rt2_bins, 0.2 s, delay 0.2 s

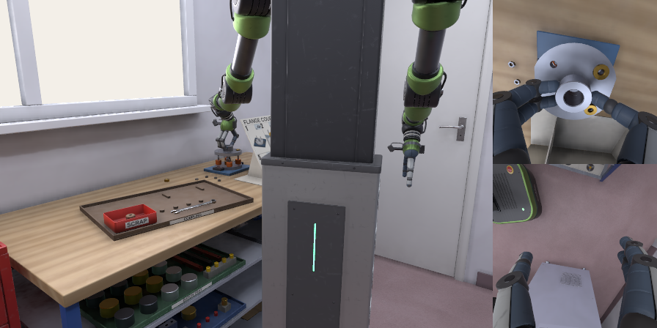R 600 -220 45, 0 0 -100, 100 0 0, 126, tips 0 -75 146, 12 74 147, -12 74 147. L 654 567 107, 1 5 -100, 98 -22 0, 39, tips 0 28 129, 12 -28 130, -12 -28 130. Base. Camera -929 -129 436, 91 35 -23, 35 -94 -1

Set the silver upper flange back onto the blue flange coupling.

0 128 128 128 128 128 128 0 128 128 128 128 128 128 128 128 128 128 128 123 128 128 128 206 128 128 128 128 128 128 128 128 128 128 128 128
